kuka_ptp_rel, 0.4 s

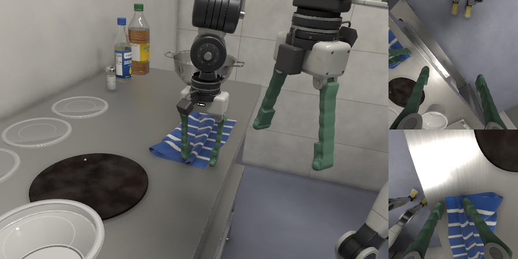R joints 123 29 -120 87 -63 6 -77, 601 -274 20, 0 0 -100, 70 -71 0, 52. L joints 132 -7 -104 68 -81 19 164, 586 -27 184, 0 0 -100, 0 100 0, 124. Torso joints 459. Camera 949 301 421, -44 -78 -45, -88 46 7

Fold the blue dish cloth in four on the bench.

R: PTP_REL {A1 -0.68, A2 -1.34, A3 1.32, A4 3.40, A5 -0.61, A6 -2.03, A7 4.43}
R: GRIP(56.0)
L: PTP_REL {A1 -0.01, A2 -0.05, A3 -0.03, A4 -0.11, A5 0.00, A6 0.03, A7 -0.06}
